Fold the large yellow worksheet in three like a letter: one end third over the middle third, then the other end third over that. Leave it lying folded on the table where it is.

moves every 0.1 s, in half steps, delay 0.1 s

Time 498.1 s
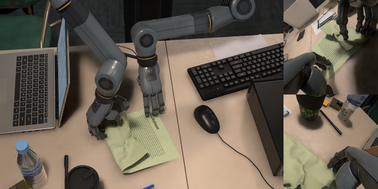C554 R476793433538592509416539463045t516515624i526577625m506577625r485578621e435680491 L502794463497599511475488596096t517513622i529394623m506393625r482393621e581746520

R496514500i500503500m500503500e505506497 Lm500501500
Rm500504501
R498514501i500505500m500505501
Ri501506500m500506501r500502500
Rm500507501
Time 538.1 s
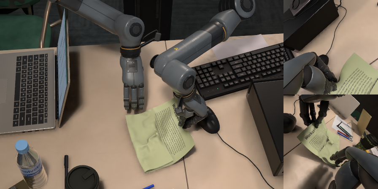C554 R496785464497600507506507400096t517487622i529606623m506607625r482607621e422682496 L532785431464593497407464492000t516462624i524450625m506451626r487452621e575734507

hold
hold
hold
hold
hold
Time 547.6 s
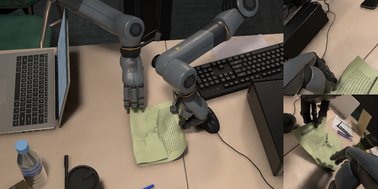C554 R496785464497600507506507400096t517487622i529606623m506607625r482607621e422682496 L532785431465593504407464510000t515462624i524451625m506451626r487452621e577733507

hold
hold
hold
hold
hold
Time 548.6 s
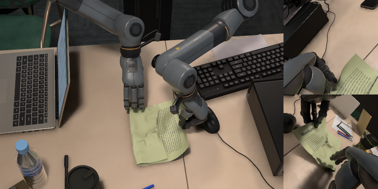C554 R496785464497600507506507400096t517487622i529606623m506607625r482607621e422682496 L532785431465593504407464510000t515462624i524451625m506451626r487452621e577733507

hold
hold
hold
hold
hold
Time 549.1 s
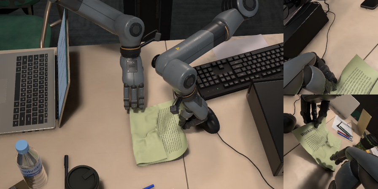C554 R496785464497600507506507400096t517487622i529606623m506607625r482607621e422682496 L532785431465593504407464510000t515462624i524451625m506451626r487452621e577733507

hold
R497516499e505504497
R494532499
R493538497500502500500
R492538498 L498498501
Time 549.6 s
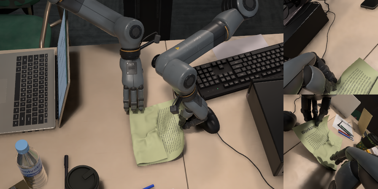C554 R496788464497600507506507400096t517487622i529606623m506607625r482607621e423683495 L532785431465593504407464510000t515462624i524451625m506451626r487452621e577733507

R494534499 L494494502499498498500
R496528500 L488488500499496498500
R497516499 L480480498501494497500
Rm500501500 L476476496500494496500
Rm500501500 L473478496500494496500
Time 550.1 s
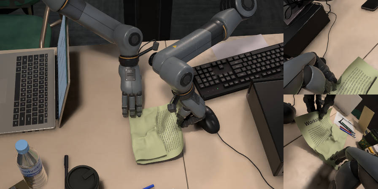C554 R495795463497600505505506400096t517487622i529606623m506606624r482607621e423689495 L529782431466594503406466507000t515462624i524451624m506451626r487452621e574732505

L475482497500494493500e476484485
L472482497500494493500
L472484497499494491500
L472486497501494490500
Rm500502501 L471486495501494490500
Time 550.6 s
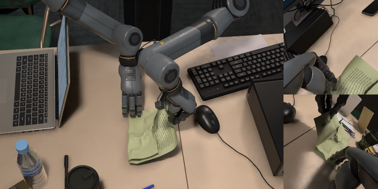C554 R495795463497600505505505400096t517486622i529606623m506606624r482607621e423690495 L522777430473596500404473502000t515462624i524451624m506451626r487452621e566728502

L475490497500496493500
L482494497500496496500e485484491
L492498498
hold
hold
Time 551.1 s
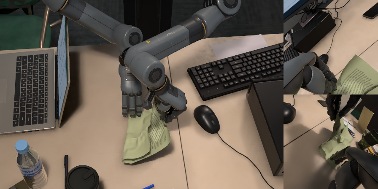C554 R495795463498600505505505400096t517486622i529606623m506607624r482607621e423690495 L517775430477597499403477499000t515462624i524451624m506451626r487452621e561725500

hold
hold
L500504496
L501504494
hold
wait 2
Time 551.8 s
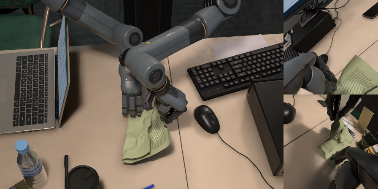C554 R495795463498600505505505400096t517486622i529606623m506607625r482607621e423690495 L518775430477597500403477499000t515462624i524451624m506451626r487452621e561725500

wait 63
L502502499
L517510501500504504500
L533520500501508509500
L542524502500508512500
L539522501501508513500
L533522500500506512500
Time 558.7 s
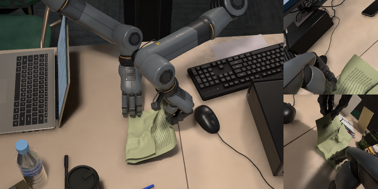C554 R495795463498600505505505400096t517486622i529606623m506607625r482607621e423690495 L523778430472596501404472503000t515462624i524451624m506451626r487452621e568728502

L531522500501506509500
L526522500502506506500
R498508501 L523520499502504506500
R498500501 L519516500500502504500
R497488499e499480498 L513512499500502504500
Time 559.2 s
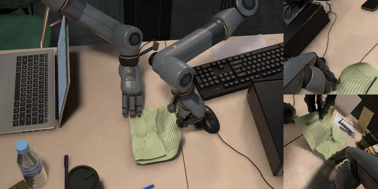C554 R495795463498600505505505400096t517486622i529606623m506608625r482607621e423690495 L531783431464593503407464508000t515462624i524451624m506451626r487452621e577732506

R499460498e497460502
R502436499m500499500
R502446499
R500470493
R499488477m500499500 L500502500
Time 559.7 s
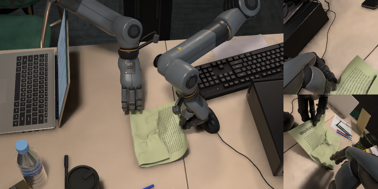C554 R495785463498600507505507400096t517486622i529606623m506608625r482607621e422681496 L532785431462593504408462509000t515462624i524451624m506451626r487452621e579732506

R500496460503500501500
R501500442e515494493
R500500433502498499500e522494490
R502500440
R500498452
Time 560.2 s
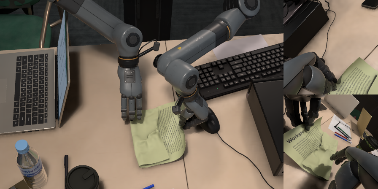C554 R495784452498600509506509401096t517486622i529606623m506607625r482607621e424679495 L532785431462593504408462509000t515462624i524451624m506451626r487452621e579732507

R500500474
hold
hold
hold
hold
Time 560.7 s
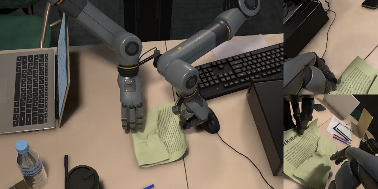C554 R495784445498600509506509401096t517486622i529606623m506607625r482607621e426680494 L532785431463593504408462508000t515462624i524451625m506451626r487452621e578732507

hold
L501498502
R498500501
hold
hold
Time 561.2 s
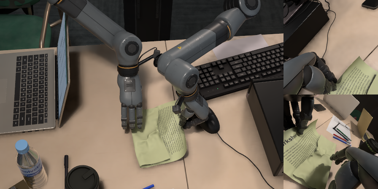C554 R495784445498600508506509401096t517486622i529606623m506607625r482607621e426680494 L532785431462593504408462509000t515462624i524451625m506451626r487452621e579732507

hold
hold
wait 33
R503518498
R504536495
R504542495
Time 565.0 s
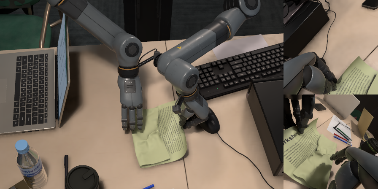C554 R495788445498600509506509401096t517486622i529606623m506607625r482607621e427683493 L532785431462593504408462509000t515462624i524451625m506451626r487452621e579732507

R506540494
R504538495e516524492 L498500501499498498500
R503532498e516520492 L496498500500498496500
R502518499e506514498 L493496500500496493500e490492492
Rm500501500 L487496499500494493500
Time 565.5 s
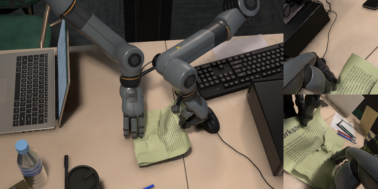C554 R496795443497600507506507400096t517486622i529606623m506606624r482607621e430688492 L532784431464593503407464507000t515462624i524451625m506451626r487452621e578733506

L481498496500494493500
L476498496500494493500
L473496496499494491500
L471498495499494491500
Rm500501501 L473496496498494494500
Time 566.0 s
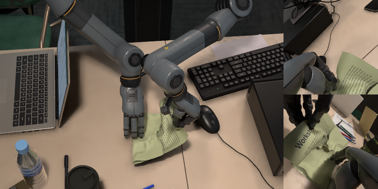C554 R496795443498600506505506400096t517486622i529606623m506607624r482607621e430689492 L526783430472596500404472501000t515462624i524451625m506451626r487452621e569730503

L481498496500496496500
hold
L496500498
hold
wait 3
L501504497
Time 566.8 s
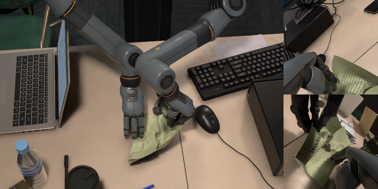C554 R496795443498600506506506400096t517486622i529606623m506607624r482607621e430689492 L523783430474597499403474500000t515462624i524451625m506451626r487452621e566729502

hold
hold
Rm500500501
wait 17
Rm500501501
hold
hold
hold
hold
hold
hold
hold
hold
hold
hold
hold
hold
Rm500501500
hold
hold
hold
hold
hold
hold
hold
hold
hold
hold
hold
Rm500500501
Rm500500501
Rm500500501
Rm500501500
Rm500501500
Rm500501500
Rm500500501
hold
hold
hold
hold
hold
hold
hold
hold
hold
hold
hold
Rm500501500
Rm500501500
Rm500501500
Rm500500501
hold
L501502497
L509502499502502503500
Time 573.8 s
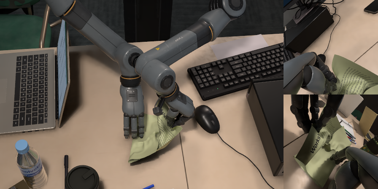C554 R496795443498600506506506400096t517487622i529606623m506607625r482607621e430689492 L523783430474597499403474500000t515462624i524451625m506451626r487452621e566729502

L519500500502506506500
L526500500500508507500
L525498498501508509500
R498510501 L523502499501508509500
L519504500500510507500
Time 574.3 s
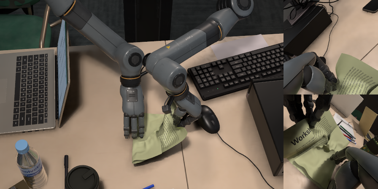C554 R496795443498600506506506400096t517487622i529606623m506607625r482607621e430689492 L528782430468595502405468505000t515462624i524451625m506451626r487452621e573731504

L520508502502508506500
L519510500502508506500
R498506501 L513512499500506504500
R498498501 L509512499502504503500
R498478501m500499500 L506506498501504502500
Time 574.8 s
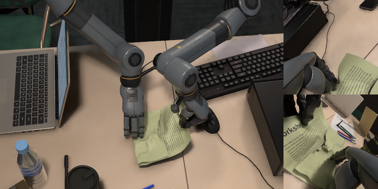C554 R496795443498600507506507400096t517487622i529606623m506608625r482607621e430689492 L532784431463593505408463512000t515462624i524451625m506451626r487452621e579732506

R500454500t500501501i500499501m500498500r500499500 L503502501
R502452499500500500500
R500470496497502502500t500502501m500499500r500498500
R498488482492502503500t500503501i500498501m500498500r500498500
R499496465489504505500t500503501m500499500e517502494
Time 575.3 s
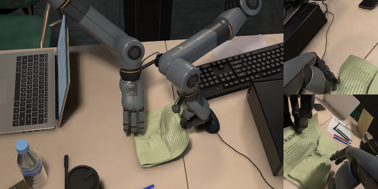C554 R496786442497600506505506400096t517488622i529605624m506606625r482605621e428683493 L533785431463593505408463513000t515462624i524451625m506451626r487452621e580733507

R500502462489504505500m500498500r500498500e519506493 Le503494498
R501502468492502503500m500498500e511510495
R500500481494502502500e503506498
Re502500499
R499500498
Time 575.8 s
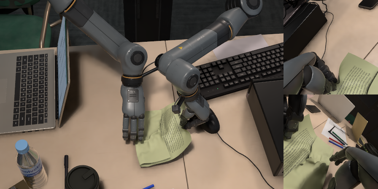C554 R496786434495600498502498400096t517490623i529603625m506603625r482603621e431685492 L533785431463593505408463513000t515462624i524451625m506450626r487452621e580732506

hold
hold
hold
L500498500
hold
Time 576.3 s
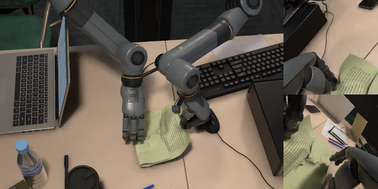C554 R496787434494600498502498400096t517491623i529603625m506603625r482603621e431685492 L533785431463593505408463513000t515462624i524451625m506450626r487452621e580732506

L500498500
hold
hold
hold
hold
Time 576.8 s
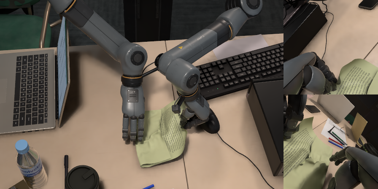C554 R496787434494600498502498400096t517491623i529603625m506603625r482603621e431685492 L533785431463593505408463513000t515462624i524451625m506450626r487452621e580732506

hold
hold
hold
hold
hold
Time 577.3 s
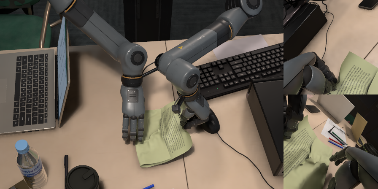C554 R496787434494600498502498400096t517491623i529603625m506603625r482603621e431685492 L533785431463593505408463513000t515462624i524451625m506450626r487452621e580732506

hold
hold
hold
hold
hold
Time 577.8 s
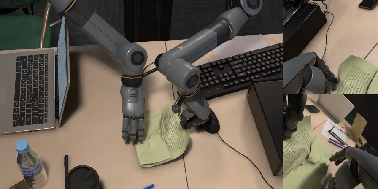C554 R496787434494600498502498400096t517491623i529603625m506603625r482603621e431685492 L533785431463593505408463513000t515462624i524451625m506450626r487452621e580732506

hold
hold
hold
hold
hold
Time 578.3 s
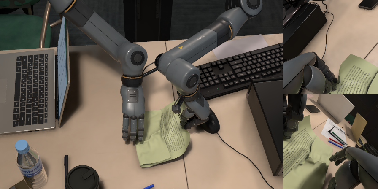C554 R496787434494600498502498400096t517491623i529603625m506603625r482603621e431685492 L533785431463593505408463513000t515462624i524451625m506450626r487452621e580732506

hold
hold
hold
hold
hold
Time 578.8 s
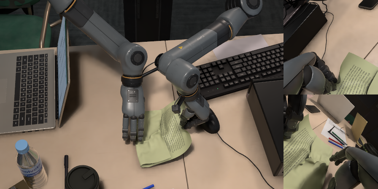C554 R496787434494600498502498400096t517491623i529603625m506603625r482603621e431685492 L533785431463593505408463513000t515462624i524451625m506450626r487452621e580732506

hold
hold
hold
hold
hold
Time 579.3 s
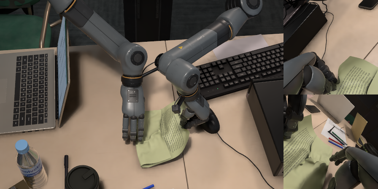C554 R496787434494600498502498400096t517491623i529603625m506603625r482603621e431685492 L533785431463593505408463513000t515462624i524451625m506450626r487452621e580732506

hold
hold
hold
hold
hold
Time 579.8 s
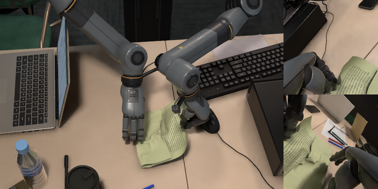C554 R496787434494600498502498400096t517491623i529603625m506603625r482603621e431685492 L533785431463593505408463513000t515462624i524451625m506450626r487452621e580732506

hold
hold
hold
hold
hold
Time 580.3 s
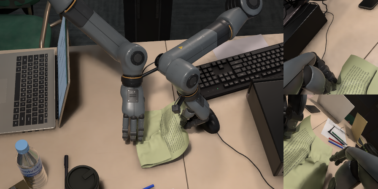C554 R496787434494600498502498400096t517491623i529603625m506603625r482603621e431685492 L533785431463593505408463513000t515462624i524451625m506450626r487452621e580732506

hold
hold
hold
hold
hold
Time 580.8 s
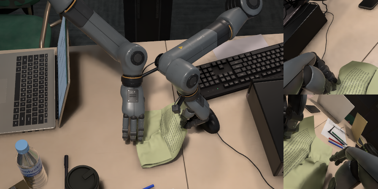C554 R496787434494600498502498400096t517491623i529603625m506603625r482603621e431685492 L533785431463593505408463513000t515462624i524451625m506450626r487452621e580732506

hold
hold
hold
hold
hold
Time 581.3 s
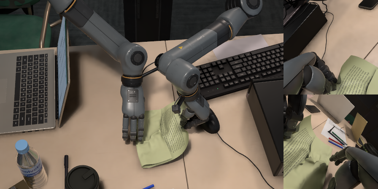C554 R496787434494600498502498400096t517491623i529603625m506603625r482603621e431685492 L533785431463593505408463513000t515462624i524451625m506450626r487452621e580732506

hold
hold
hold
hold
hold
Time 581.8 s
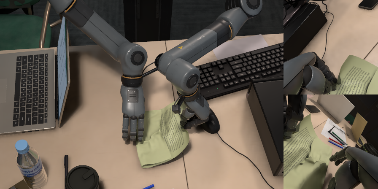C554 R496787434494600498502498400096t517491623i529603625m506603625r482603621e431685492 L533785431463593505408463513000t515462624i524451625m506450626r487452621e580732506

hold
hold
R500516500
R501530497t500499500m500501500r500501500
R501538497501500502500
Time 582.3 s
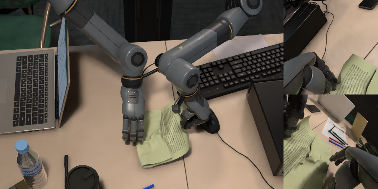C554 R496789434494600498502498400096t517491623i529603625m506603625r482603621e432686492 L533785431463593505408463513000t515461624i524451625m506450626r487452621e580732506

R502536496501498502500
R502534499
R502528499498498501500e511518498 L499498503500498500500
R500516500 L497498502500494500500t503488496i500505498m500503497r500498500
R498510501i500501500 L494498499500492500500t502493498i500501499m500500498r500497500
